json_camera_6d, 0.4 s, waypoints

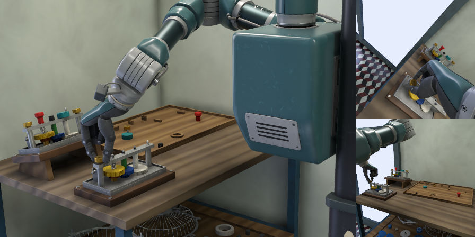R -170 81 1286, 3 96 27, -85 -12 51, 7, tips 14 31 125, 16 63 126, 6 45 71, -10 41 64, -21 40 58. Camera 518, -3 -96 -27
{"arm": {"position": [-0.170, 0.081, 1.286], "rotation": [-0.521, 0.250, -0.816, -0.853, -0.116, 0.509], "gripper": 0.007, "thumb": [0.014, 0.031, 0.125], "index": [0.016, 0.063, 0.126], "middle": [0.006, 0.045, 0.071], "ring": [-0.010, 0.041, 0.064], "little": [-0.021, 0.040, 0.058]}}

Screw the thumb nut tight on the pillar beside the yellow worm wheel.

{"arm": {"position": [-0.170, 0.082, 1.285], "rotation": [-0.520, 0.250, -0.817, -0.853, -0.116, 0.508], "gripper": 0.013, "thumb": [0.006, 0.029, 0.125], "index": [0.024, 0.065, 0.126], "middle": [0.006, 0.045, 0.071], "ring": [-0.010, 0.041, 0.063], "little": [-0.021, 0.040, 0.058]}}
